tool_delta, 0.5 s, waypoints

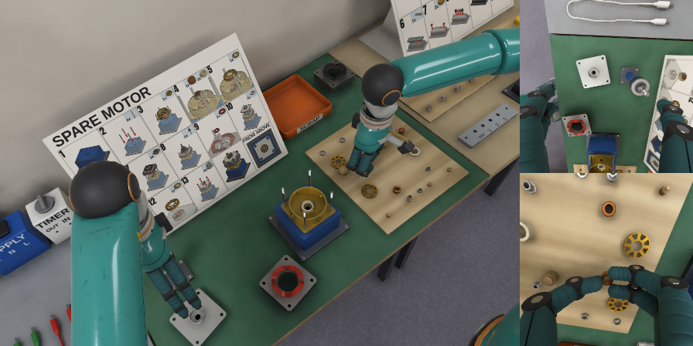R 154 749 516, 0 100 0, -64 0 -77, 5, tips 0 -13 130, 12 10 132, -12 9 131. L -216 606 239, 0 100 -1, -56 1 83, 126, tips 0 75 146, 12 -74 147, -12 -74 146. Base. Camera 778, -9 82 56, 99 11 0

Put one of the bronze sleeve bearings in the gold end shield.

R482612382498510521495t500504498i500497498m500499499 L500500500t500500500i500500500m500500500
